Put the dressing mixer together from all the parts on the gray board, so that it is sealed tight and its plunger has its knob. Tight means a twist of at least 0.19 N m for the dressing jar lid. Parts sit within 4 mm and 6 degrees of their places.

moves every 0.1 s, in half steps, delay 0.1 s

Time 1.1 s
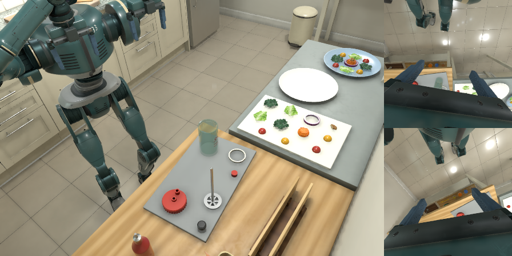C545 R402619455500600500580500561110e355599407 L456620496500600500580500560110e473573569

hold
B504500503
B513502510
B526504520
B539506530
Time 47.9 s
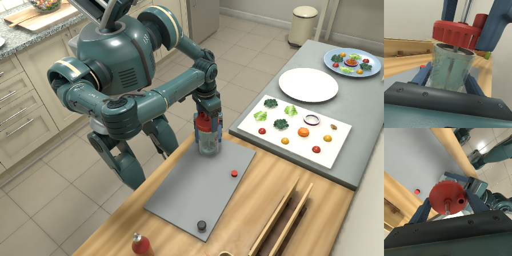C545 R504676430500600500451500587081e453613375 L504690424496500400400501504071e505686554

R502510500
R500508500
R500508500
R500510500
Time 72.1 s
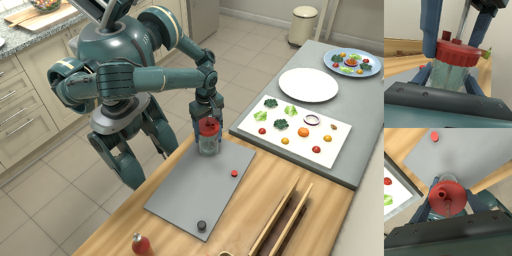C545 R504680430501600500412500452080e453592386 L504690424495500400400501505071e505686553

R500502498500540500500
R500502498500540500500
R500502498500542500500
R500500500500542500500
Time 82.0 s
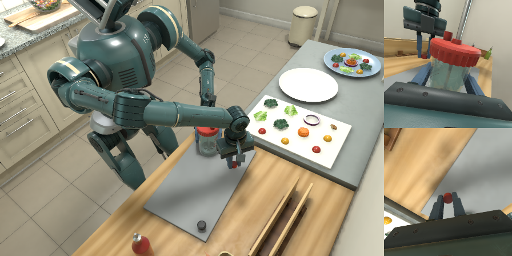C545 R524693399501600500404501470021e457609381 L504690424496500400400501504071e505686553

R491440511
R492440517
R488438521
R487434526
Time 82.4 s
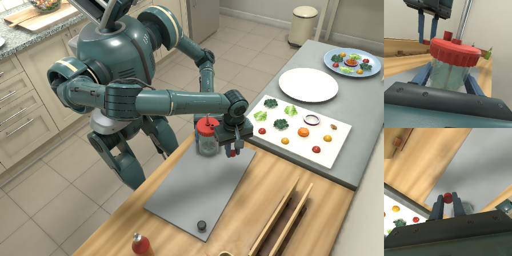C545 R522680402501600500404501470021e454601381 L504690424496500400400501504071e505686553

R483438528
R477444531
R477456534
R478466538e489468513
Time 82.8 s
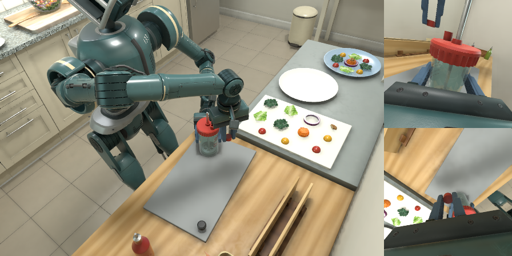C545 R518667409501600500404501470021e450593382 L504690424496500400400501504071e505686553

R474472543
R466476546
R464484546
R466494546
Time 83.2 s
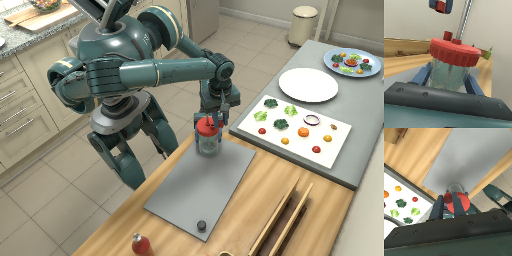C545 R512661418501600500405501470021e447587384 L504690424496500400400501504071e505686553

R475510535
R486526522
R495532509
R498530504
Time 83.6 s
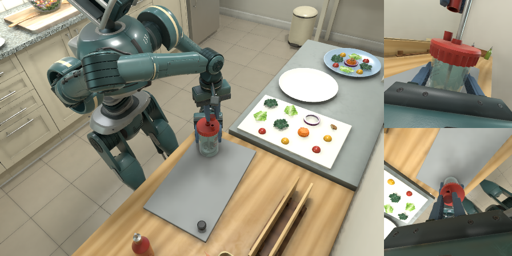C545 R507664424501600500405501470021e448587385 L504690424496500400400501504071e505686553

R500520500
R502512498
hold
R500502500
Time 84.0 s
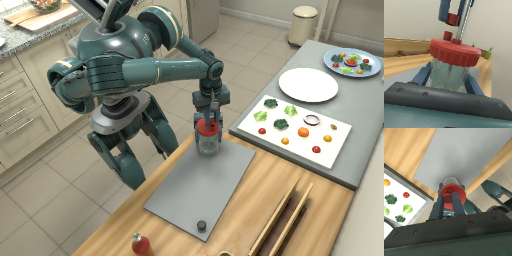C545 R508668424501600500404501470021e449588385 L504690424496500400400501504071e505686553

hold
hold
hold
R500504500
R500508500
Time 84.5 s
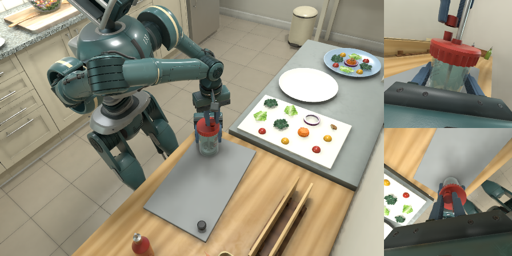C545 R508669424501600500404501470021e449588385 L504690424496500400400501504071e505686553

R500510500
R500508500
R500508500
R500508498
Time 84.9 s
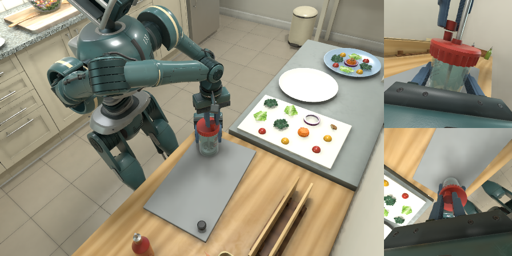C545 R508670424501600500405501470021e450589385 L504690424496500400400501504071e505686553

R500506498
R502506500
R500506502
R498506502
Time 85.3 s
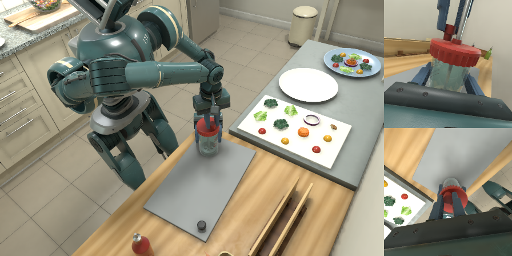C545 R508672424501600500404501470021e450590384 L504690424496500400400501504071e505686553

R498506500
R498506500
R498506500
R498506502
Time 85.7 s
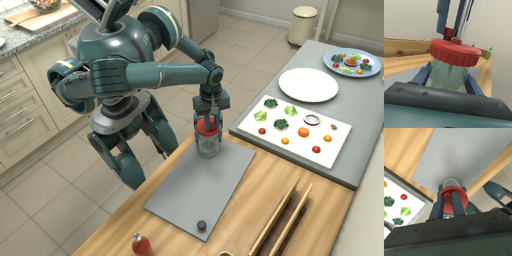C545 R508673424501600500404501470021e450590384 L504690424496500400400501504071e505686553

R498508502
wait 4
R498510500
R498514500
R498516500
R498516500
hold
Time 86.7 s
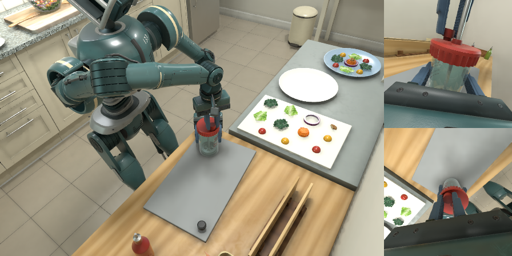C545 R508673424501600500404501470021e450590384 L504690424496500400400501504071e505686553

R498518500
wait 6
R500520500
hold
R498522500
hold
hold
hold
hold
hold
R498516500
R498512500
R500506500
R500502500
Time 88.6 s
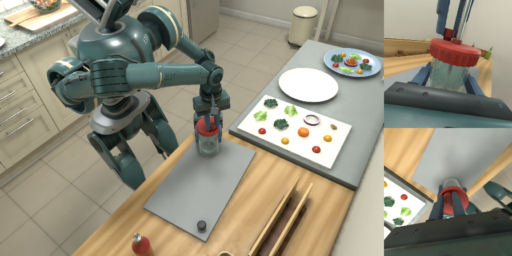C545 R508673424501600500405501470021e450590384 L504690424496500400400501504071e505686553

R500500500
R500498500
hold
R500496500
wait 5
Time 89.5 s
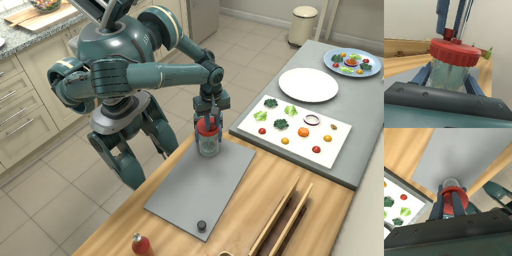C545 R508673424501600500404500470021e450590384 L504690424496500400400501504071e505686553

R502498500500500500525
hold
R498502500
hold
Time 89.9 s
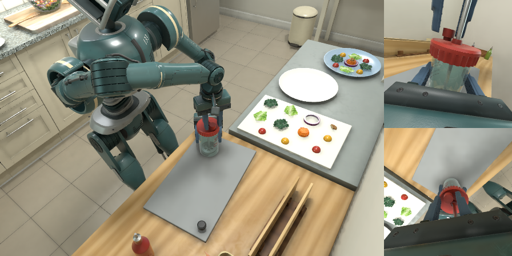C545 R508672424501600500404501470045e450590385 L504690424496500400400501504071e505686553

hold
hold
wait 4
R500496500
R500490500
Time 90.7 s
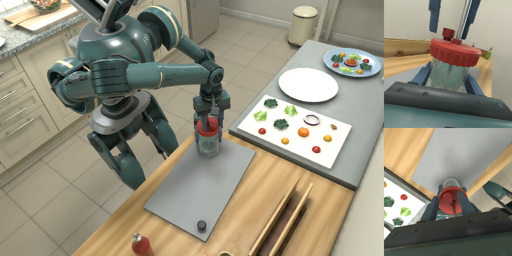C545 R508673424500600500405500470046e450590384 L504690424496500400400501504071e505686553

R500480498
R497474494
R497476486
R495484474
